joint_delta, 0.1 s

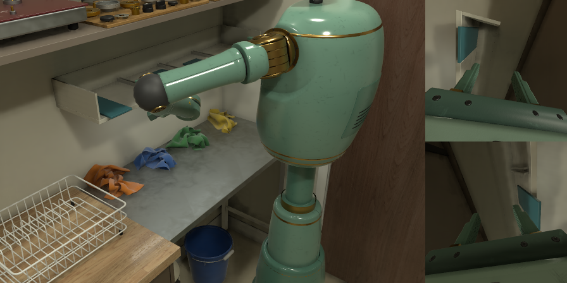R joints 22 80 -57 120 -37 -56 49, 477 -390 1390, 100 0 0, 0 0 -100, 63. L joints 76 63 -118 127 -13 -90 54, 480 275 1389, 100 0 0, 0 0 100, 63. Torso joints 705. Base. Camera -524 1175 1919, 54 -69 -48, -79 -61 -1

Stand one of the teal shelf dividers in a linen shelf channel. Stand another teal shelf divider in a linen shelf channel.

R528479460492498483498491 L503486478480494492525491 T499 B500500500
